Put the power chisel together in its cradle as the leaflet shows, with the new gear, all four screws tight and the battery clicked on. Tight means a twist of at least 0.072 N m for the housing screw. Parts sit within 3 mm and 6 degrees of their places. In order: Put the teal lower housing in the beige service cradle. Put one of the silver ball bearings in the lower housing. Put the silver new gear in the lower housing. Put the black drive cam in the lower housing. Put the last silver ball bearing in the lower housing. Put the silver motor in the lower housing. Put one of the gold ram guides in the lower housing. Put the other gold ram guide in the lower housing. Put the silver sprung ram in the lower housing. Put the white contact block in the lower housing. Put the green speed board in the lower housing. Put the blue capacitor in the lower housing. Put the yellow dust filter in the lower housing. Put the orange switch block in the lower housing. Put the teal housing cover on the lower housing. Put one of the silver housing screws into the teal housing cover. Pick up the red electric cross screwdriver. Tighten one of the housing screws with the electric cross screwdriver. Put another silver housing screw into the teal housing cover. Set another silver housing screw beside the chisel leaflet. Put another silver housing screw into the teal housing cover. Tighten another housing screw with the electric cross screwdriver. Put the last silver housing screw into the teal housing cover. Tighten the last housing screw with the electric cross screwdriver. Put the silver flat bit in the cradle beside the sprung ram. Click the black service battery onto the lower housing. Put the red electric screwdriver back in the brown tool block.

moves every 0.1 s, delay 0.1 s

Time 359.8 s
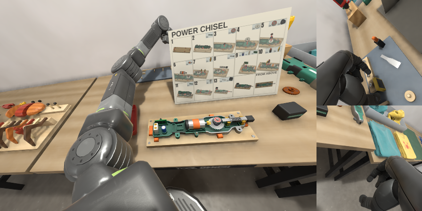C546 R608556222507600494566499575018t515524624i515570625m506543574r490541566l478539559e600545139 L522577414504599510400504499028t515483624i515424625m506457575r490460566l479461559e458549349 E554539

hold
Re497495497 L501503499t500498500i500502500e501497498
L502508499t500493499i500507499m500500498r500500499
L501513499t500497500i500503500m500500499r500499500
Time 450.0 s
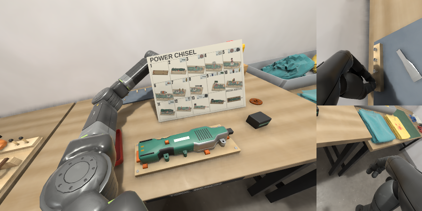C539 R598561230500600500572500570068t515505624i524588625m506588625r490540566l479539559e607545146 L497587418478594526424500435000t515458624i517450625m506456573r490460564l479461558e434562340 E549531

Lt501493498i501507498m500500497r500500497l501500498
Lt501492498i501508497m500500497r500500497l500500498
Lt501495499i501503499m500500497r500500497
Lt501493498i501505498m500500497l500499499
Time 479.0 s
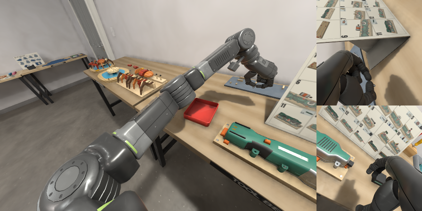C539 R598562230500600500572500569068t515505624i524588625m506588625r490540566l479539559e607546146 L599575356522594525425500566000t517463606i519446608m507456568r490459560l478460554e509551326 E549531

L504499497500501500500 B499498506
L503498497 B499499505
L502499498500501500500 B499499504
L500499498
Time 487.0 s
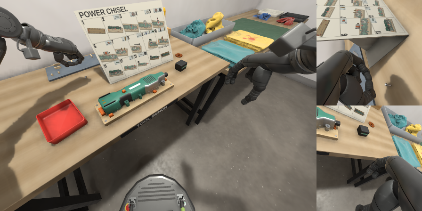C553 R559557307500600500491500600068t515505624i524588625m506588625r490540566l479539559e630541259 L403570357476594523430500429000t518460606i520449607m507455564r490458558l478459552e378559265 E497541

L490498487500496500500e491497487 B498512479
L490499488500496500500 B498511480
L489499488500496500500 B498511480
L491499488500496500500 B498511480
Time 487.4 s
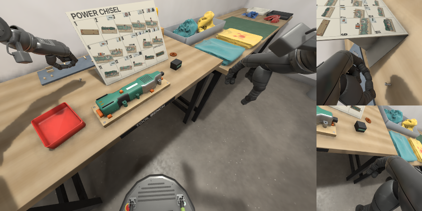C553 R559557307500600500491500600068t515505624i524588625m506588625r490540566l479539559e630541259 L399570352475594522434500425000t518460606i520449607m507455564r490458558l478459552e374559259 E497541

L491498488500496500500 B498510481
L491499489500496500500 B498510483
L492499489500496500500 B498509484
L493499490500497500500 B498508484
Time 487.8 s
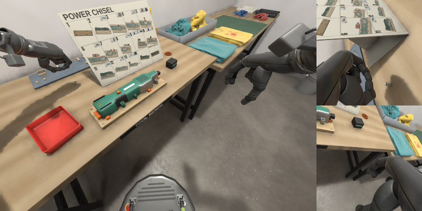C553 R559557307500600500491500600068t515505624i524588625m506588625r490540566l479539559e630541260 L395570347474594521439500421000t518460606i520449607m507455564r490458558l478459552e371558254 E497541

L494499490500497500500 B498508484
L495498490500497500500 B499508486
L494499491500497500500 B499508487
L495499492500498500500 B499507488
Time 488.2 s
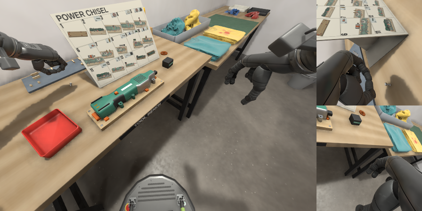C553 R559557307500600500491499600068t515505624i524588625m506588625r490540566l479539559e630541260 L392570343473594519442500418000t518460606i520449607m507455564r490458558l478459552e369558250 E497541

L495499492500498500500 B498506489
L496498492500498500500 B499505490
L497498493500498500500 B499505491
L497498495500498500500 B499504492
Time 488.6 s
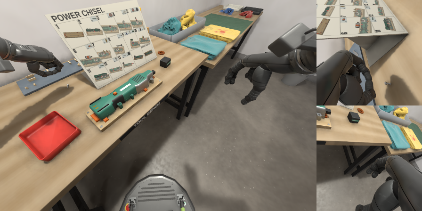C553 R559557307500600500491499600068t515505624i524588625m506588625r490540566l479539559e630541260 L390570340472594519445500417000t518460606i520449607m507455564r490458558l478459552e368558247 E497541

L497499496 B499503494
L499499495500499500500 B499503495
L500499496 B500503496
L499499497500499500500 B500502496
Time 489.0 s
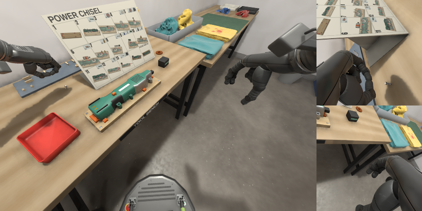C553 R559557307500600500491500600068t515505624i524588625m506588625r490540566l479539559e630541261 L389570339472594518446500416000t518460606i520449607m507455564r490458558l478459552e368557245 E497541

hold
hold
L501498498
hold
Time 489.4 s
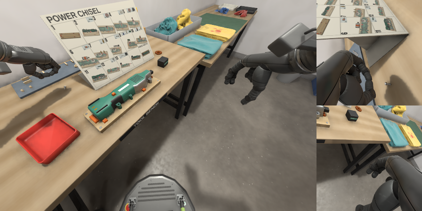C553 R559557307500600500491500600068t515505624i524588625m506588625r490540566l479539559e630541261 L389570338472594518447500415000t518460606i520449607m507455564r490458558l478459552e368557245 E497541

hold
E501500
E514495
E540486
E569476
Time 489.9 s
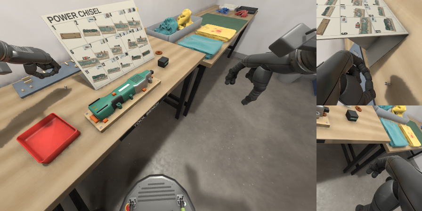C552 R561557305500600500494500600068t515505624i524588625m506588625r490540566l479539559e631541257 L392570341472594518445500417000t518460606i520449607m507455564r490458558l478459552e368558248 E499541

E584471
E576473
E550482
hold
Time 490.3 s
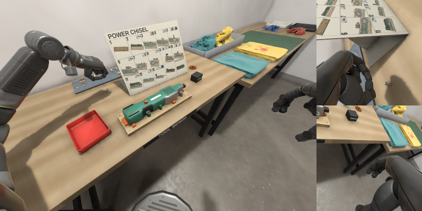C545 R582559281500600500525500597068t515505624i524588625m506588625r490540566l479539559e633544214 L432573368479594526422500438000t518460606i520449607m507455564r490458558l478459552e381560287 E517534

hold
hold
hold
hold
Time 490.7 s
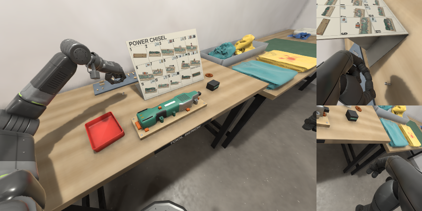C544 R585560277500600500530500595068t515505624i524588625m506588625r490540566l479539559e633544206 L440573371481594527418500442000t518460606i520449607m507455564r490458558l478459552e385561293 E520533

hold
L500502500498504499500
L499506502496507499500t500500499i500499499m500501503r500501502l501500501
L499510505494511498500t500505501i499493500m499500506l501502503
L499512506493513498500t500508501i499490501m499500506r500501505l501502506
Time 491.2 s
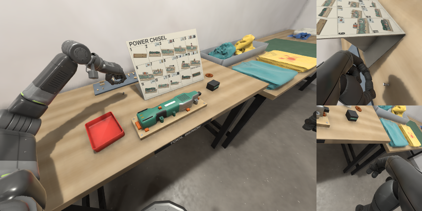C544 R585560277500600500530500595068t515505624i524588625m506588625r490540566l479539559e633544206 L440576372485596524414499450000t517461605i520446607m507456567r490458559l479459553e386562294 E520533

L499513506493515498500i498491501m500500506
L498514506493515498500m500500502r500500502
L498514506492514498500m500500502r500500502l500500502
L498515506492514498500m500500502r500500502
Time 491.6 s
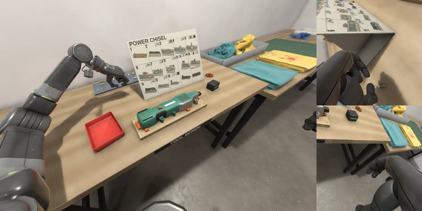C544 R585560277500600500530500595068t515505624i524588625m506588625r490540566l479539559e633544206 L439583375493599514404497472006t518468606i518438608m506456572r490459564l479461559e391564299 E520533

L498514506493515498500
L499514506493515498500r500501501
L499514506492514498500r500501501
L499513506493513498500
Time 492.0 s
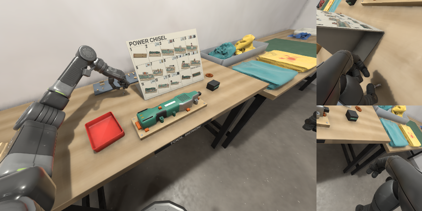C544 R585560277500600500530500595068t515505624i524588625m506588625r490540566l479539559e633544206 L439589377498600506400498491006t517468606i518437608m506456574r490460565l479461559e400564305 E520533

L499509505494511498500r500500501
L499505503496508499500
hold
hold
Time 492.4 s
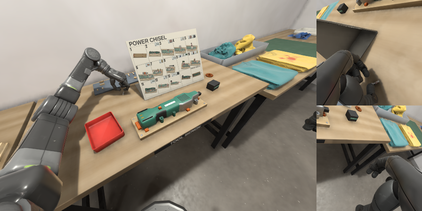C544 R585560276500600500530500595068t515505624i524588625m506588625r490540566l479539559e632544206 L438592379501600499400501503006t518468606i518437608m506456574r490460566l479461559e407563310 E520533

hold
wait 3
L499499498
hold
hold
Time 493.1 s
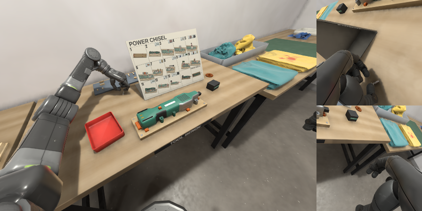C544 R585560276500600500530500595068t515505624i524588625m506588625r490540566l479539559e632544206 L438592379500600499400500502006t518468606i518437608m506456574r490460566l479461559e407563310 E520533

hold
L500503500
L499508501
L499510500
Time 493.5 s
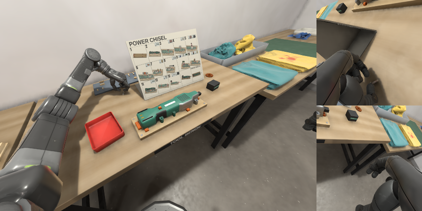C544 R585560276500600500530500595068t515505624i524588625m506588625r490540566l479539559e632544206 L438594379500600499400500502006t518468606i518437608m506456574r490460566l479461559e407564310 E520533

L499508499
L500506499
L500504499
hold
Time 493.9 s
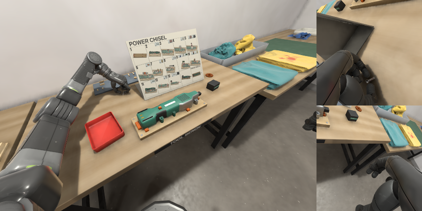C544 R585560276500600500530500595068t515505624i524588625m506588625r490540566l479539559e633544206 L438598379500600499400500502006t518468606i518437608m506456574r490460566l479461559e407565310 E520533

hold
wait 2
L500499498
hold
L500501498
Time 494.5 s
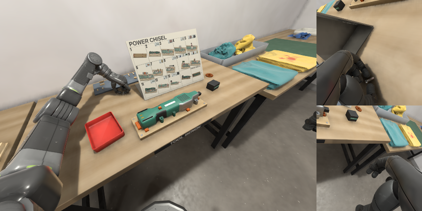C544 R585560276500600500530500595068t515505624i524588625m506588625r490540566l479539559e633544206 L438598379500600499400500502006t518468606i518437608m506456574r490460566l479461559e407565309 E520533

L500502498
hold
hold
Lt500498500i500503500
Lt500495500i501505500
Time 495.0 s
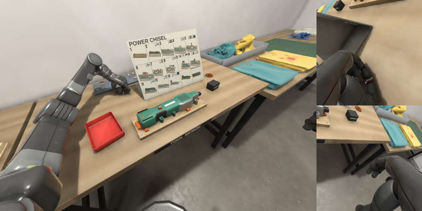C544 R585560276500600500530500595068t515505624i524588625m506588625r490540566l479539559e632544206 L438598379500600500400500502006t518468606i518438608m506456574r490460566l479461559e406566309 E520533

hold
L500500499i500504501
Li500504501
Lt500499500i500504501
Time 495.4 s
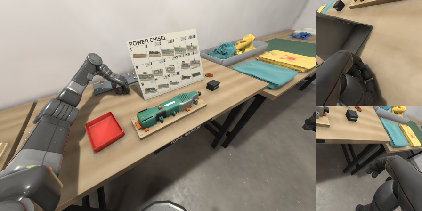C544 R585560277500600500530500595068t515505624i524588625m506588625r490540566l479539559e632544206 L438598379500600499400500502000t518463606i518443608m506456574r490460566l479461559e406566309 E520533

Lt500498500i501505500m500501500
Lt500498500i501504500
Lt500496500
Lt500499499i500501499
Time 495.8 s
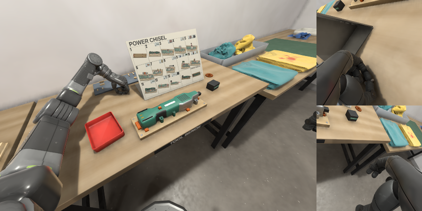C544 R585560277500600500530500595068t515505624i524588625m506588625r490540566l479539559e632544206 L438598379500600500400500502000t518462607i519447608m506457574r490460566l479461559e406566309 E520533

Lt500497498i500503498m500500498r500500498l500500498
Lm500500497r500500497
L499496500i501504498m500500497l500500497
L499492500t501497498m500500497r500500497
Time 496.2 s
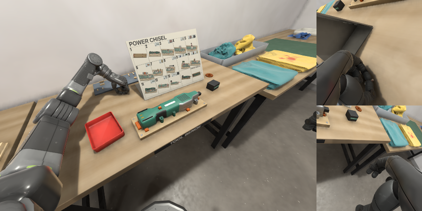C544 R585560276500600500530500595068t515505624i524588625m506588625r490540566l479539559e632544206 L438598379500600499400500502000t517461606i519447608m507457571r490460564l479461557e407566309 E520533

L500489500m500500497r500500497l500500498
L501489499m500500497r500500497l500500498
hold
L500496499m500500497r500499497l500499498
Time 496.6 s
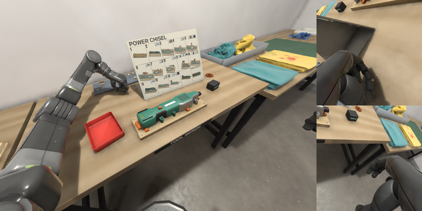C544 R585560276500600500530500595068t515505624i524588625m506588625r490540566l479539559e633544206 L438595379500600499400500502000t518461606i520448607m507457568r490460560l479461555e407564310 E520533

hold
hold
Lm500499498r500499499l500499499
Le497493499
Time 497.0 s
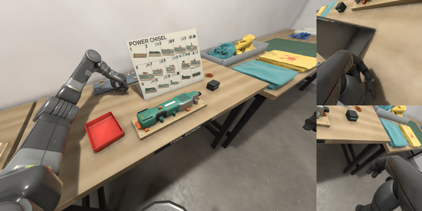C544 R585560276500600500530500595068t515505624i524588625m506588625r490540566l479539559e633544206 L438594379500600499400500502000t518461606i520448607m507456565r490459558l479459553e407564310 E520533

Le495488498
Le494487498
Le495488499
Le496488499
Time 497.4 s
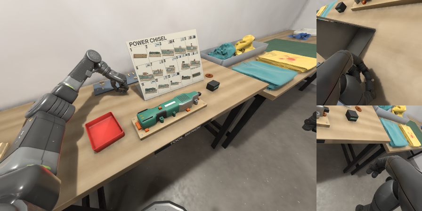C544 R585560276500600500530500595068t515505624i524588625m506588625r490540566l479539559e633544206 L438594379500600499400500502000t518461606i520448607m507456564r490458558l479459552e405559309 E520533

Le497487499
Le498487499
Le498488499
Le499488499
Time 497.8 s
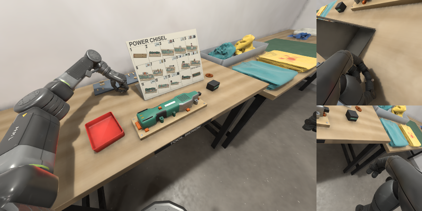C544 R585560277500600500530500595068t515505624i524588625m506588625r490540566l479539559e633544206 L438595379500600499400500502000t518461606i520448607m507456564r490458558l479459552e404554309 E520533

Le500488500
Le500487500
Le501488500
hold
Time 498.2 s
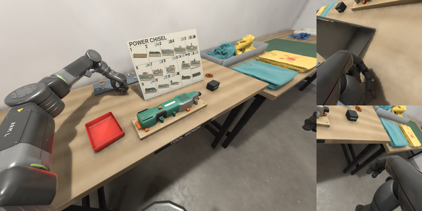C544 R585560276500600500530500595068t515505624i524588625m506588625r490540566l479539559e633544206 L438595379500600499400500502000t518461606i520448607m507456564r490458558l479459552e403549308 E520533

L501498499
hold
hold
L500487497
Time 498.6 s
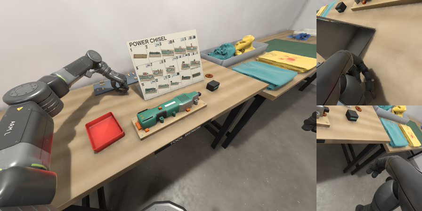C544 R585561277500600500530500595068t515505624i524588625m506588625r490540566l479539559e633544206 L438595379500600499400500502000t518461606i520448607m507456564r490458558l479459552e403548308 E520533

L502475494501500500500
L509471483504499500500e479486485
L518476472507498500500
L524481464509498500500
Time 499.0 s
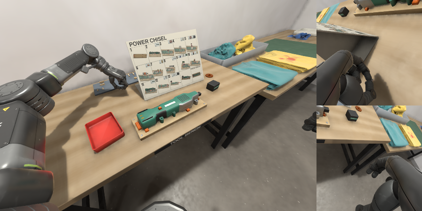C544 R585560276500600500530500595068t515505624i524588625m506588625r490540566l479539559e632544206 L442585373500600504400500501000t518461606i520448607m507456564r490458558l479459552e395544302 E520533

L529484460511498499500
L533487458512497499500
L535487456512497499500
L537487459512497500500e485497483
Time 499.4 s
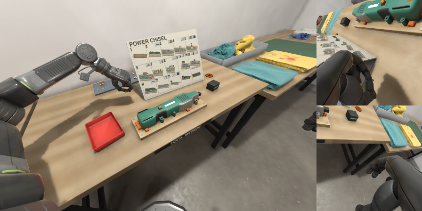C544 R585560277500600500530500595068t515505624i524588625m506588625r490540566l479539559e633544206 L455580358499598521400500497000t518461606i520448607m507456564r490458558l479459552e384545291 E520533

L540488463514497501500
L543490473515496501500
L545493485516495501500
L547495492517494502500e521484518
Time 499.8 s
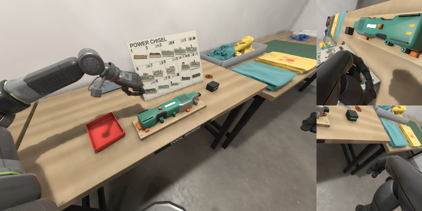C544 R585561277500600500530500595068t515505624i524588625m506588625r490540566l479539559e633545207 L472576349495591541400499491000t518461606i520448607m507456564r490458558l479459552e384543292 E520533

L547497494517493502500
L547497493518493503500
L546496492518494503500
L546496493518494502500
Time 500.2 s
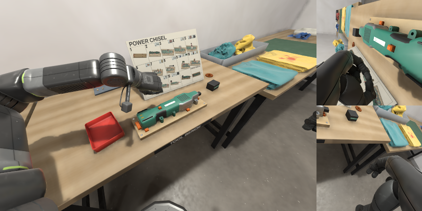C544 R585560277500600500530500595068t515505624i524588625m506588625r490540566l479539559e632544206 L491574346486577562402497481000t518461606i520448607m507456564r490458558l479459552e398534302 E520533

L546495495518494502500
L546496497518494502500e560486525
L546498498518494502500
L543501497518495503500
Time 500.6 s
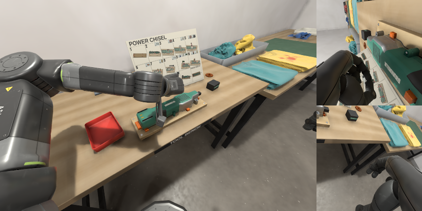C544 R585560276500600500530500595068t515505624i524588625m506588625r490540566l479539559e632544206 L512572346477557579404500471000t518461606i520448607m507456564r490458558l479459552e421528312 E520533

L539504495518496503500
L537505495519497503500
L536505497519497503500e561504503
L535507498518497503500
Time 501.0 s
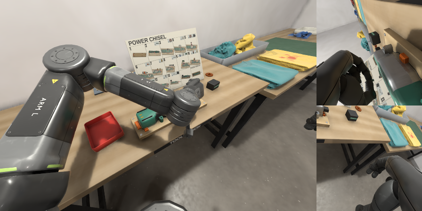C544 R585559276500600500530500595068t515505624i524588625m506588625r490540566l479539559e632544206 L526573345471536589406503467000t518461606i520448607m507456564r490458558l479459552e447529316 E520533

L536512499518497503500
L529518499515497503500
L516521499509499502500
L504516499e514510498
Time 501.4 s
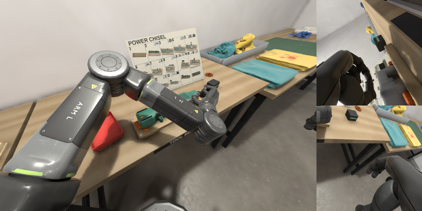C544 R585560276500600500530500595068t515505624i524588625m506588625r490540566l479539559e631544207 L538579345466516593407506465000t518461606i520448607m507456564r490458558l479459552e466536316 E520533

L499507499
hold
L499500499500500500500
hold
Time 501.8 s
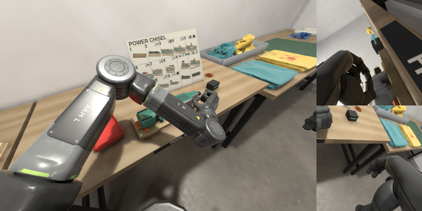C544 R585560276500600501530500595068t515505624i524588625m506588625r490540566l479539559e632544207 L538582345467516593406506465000t518461606i520448607m507456564r490458558l479459552e467537316 E520533

hold
hold
hold
L497498500
hold
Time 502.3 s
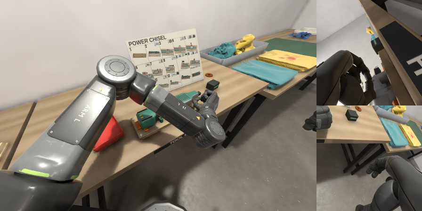C544 R585560276500600500530500595068t515505624i524588625m506588625r490540566l479539559e632544207 L538582345466516593406506465000t518461606i520448607m507456564r490458558l478459552e467537316 E520533

Lt501497499
hold
hold
R497502503498500504500t500507500i500494500m500494500 Li500503499
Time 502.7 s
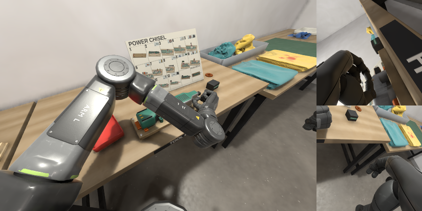C544 R585560276500600501530500595068t515505624i524588625m506588625r490540566l479539559e632544207 L538582345466516593407506465000t518460606i520449607m507456564r490458558l479459552e467537316 E520533

R495505506496501508500t500513500i500488500m500489500
R493508509494501513500t500513500i500487500m500488500
R491510510494501515500t500511500i500488500m500488500 Lt500497498
R491511511493501516500t500509500i500495500m500495500 Lt499496498i500502499
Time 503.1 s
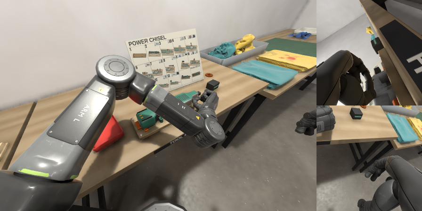C544 R582563280484598493531512594041t515518624i524574625m506575625r490540566l479539560e632546208 L538582345466516593407506465000t518460606i520450607m507456564r490458558l479459552e467537316 E520533

R491512511493501517500t500502500i500495500m500495500 Li500503499
R491512512493501517500t500502500m500497500
R491513512493501517500i499499500m500499500
R491513512493501516500t501510498i499495499m500496499r500500498l500500499
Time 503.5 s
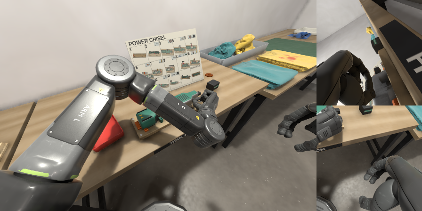C544 R577568284460590483527529592032t515522624i524570625m506570625r490540566l479539560e632549211 L538582345466516593407506465000t517459606i519450607m507456564r490458558l479459552e467537316 E520533

R492513512492501516500t500499500i500499500m500499500r499500500l501500500
R492513512492501516500t500507499i500495499m500495499r500500499l500500499
R491513512493501516500t499497501i500502500m500501500r500500501l500500501
R491514512493502516500m500502501
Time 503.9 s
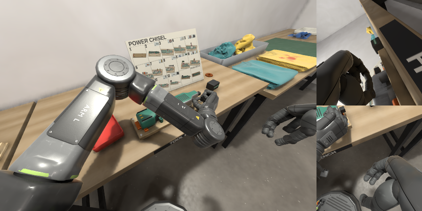C544 R573574289438574473518547586026t515527624i523567625m506568625r490540565l479539559e632553215 L538582345466516593406506465000t517460606i519451607m507456564r490458558l479459552e467537315 E520533

R491515512493502517500t500497501i500503501
R491514511493501517500
R491513510493501517500e498510507
R491513510493501516500
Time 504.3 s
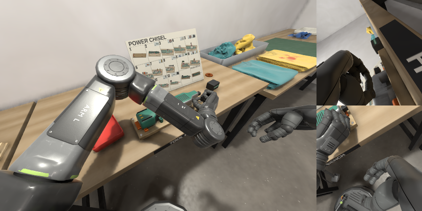C544 R569580294422553467506559580030t515525624i523569626m506570626r490540566l479539560e631559218 L538582345466516593407506465000t517459606i519451607m507456564r490458558l479459552e467537316 E520533

R490514511493501516500
R490515511493502516500
R490514510493502516500
R490514509492501516500
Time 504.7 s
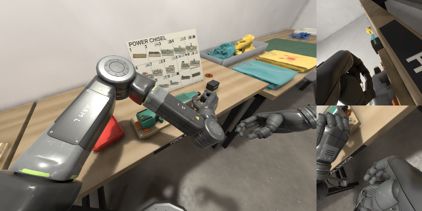C544 R565585298413533464495567574030t515525624i523569626m506570626r490540566l479539560e629565222 L538582345466516593406506465000t517459606i519451607m507456564r490458558l479459552e467537315 E520533

R490515510492501517500
R490515511493501517500
R490516511493501516500
R489514510493501516500
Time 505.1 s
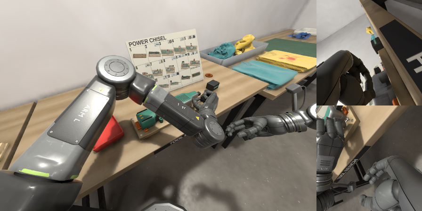C544 R561590303408507463478571567030t515525624i523569626m506570626r490540566l479539560e626573227 L538582345466516593406506465000t517460606i519451607m507456564r490458558l479459552e467537316 E520533

R488513510492502516500
R488513510493502516500
R489514510493501516500
R491511508494501513500
